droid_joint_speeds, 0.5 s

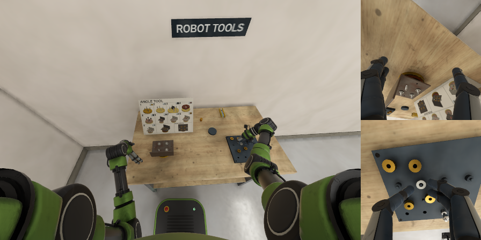R joints 35 32 55 33 -110 58, 547 -478 50, 0 0 -100, 4 -100 0, 27, tips 0 -22 145, 12 22 146, -12 21 146. L joints 20 -13 119 5 -64 -165, 447 305 98, 13 -22 -97, 86 50 0, 126, tips 0 75 145, 12 -74 147, -12 -74 147. Torso joints 707. Base. Head 0 52. Camera 109 -1 887, 62 0 -79, 0 -100 0

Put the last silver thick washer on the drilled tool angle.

[0.00, 0.02, -0.11, -0.03, 0.06, -0.09, 0.79, 0.000, 0.000, 0.000, 0.000, 0.000, 0.000, 0.000, 0.000, 0.000, 0.00, 0.00, 0.00, 0.00, 0.00, 0.00, 0.00, 0.000, 0.000, 0.000, 0.000, 0.000, 0.000, 0.000, 0.000, 0.000, 0.000, 0.000, 0.000, 0.000, 0.00, 0.00]
